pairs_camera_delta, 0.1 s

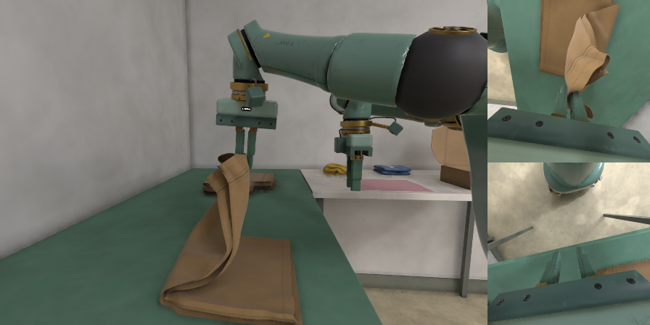R 266 52 656, 1 99 12, -14 12 -98, 30. L 2 -1 539, -5 95 30, -99 -9 11, 8. Base. Camera 259, -1 -99 -12

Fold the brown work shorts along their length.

R: position x=+1 y=-1 z=+0 rotation rx=+0.1 ry=-0.1 rz=+0.1 | L: position x=+1 y=-2 z=+7 rotation rx=-0.1 ry=+0.8 rz=+0.0 grip=-2 | base forward=+0 left=+0 turn_left=+0.7
